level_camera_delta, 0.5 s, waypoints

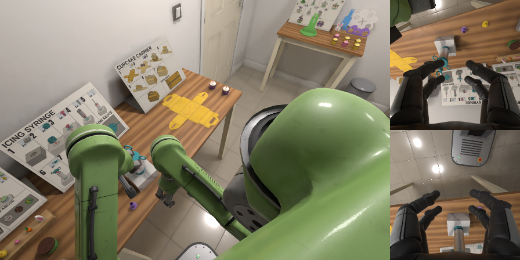R -66 641 232, 0 100 0, -64 0 -77, 56, tips 18 -36 147, 18 36 147, -18 36 147, -18 -36 147. L -219 499 237, -21 93 30, -76 3 -65, 40, tips 18 28 146, 18 -28 147, -18 -29 147, -18 29 147. Base. Camera 816, 0 79 62, 100 0 0

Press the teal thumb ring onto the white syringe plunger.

done
